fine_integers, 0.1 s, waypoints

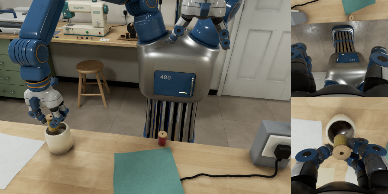R 561 -379 141, 0 0 -100, 1 100 0, 20, tips 0 -22 115, 16 24 118, -16 18 117. L 445 52 384, 0 0 -100, 0 -100 0, 115, tips 0 72 116, 15 -71 117, -15 -71 117. Camera 1030 -7 569, -82 -12 -55, -15 99 1
56063,-37923,14059,-141,-31414,-7,1989,0,-2168,11537,1619,2402,11750,-1556,1760,11685,44513,5237,38374,31414,-3,-7,11460,0,7198,11557,1521,-7068,11728,-1519,-7068,11728

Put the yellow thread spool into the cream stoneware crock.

56058,-37931,13259,-7,-31413,-2,610,0,-1466,11230,1236,1514,11362,-1370,1282,11473,44458,5230,38410,31415,-4,-1,11460,0,7198,11557,1521,-7068,11728,-1519,-7068,11728
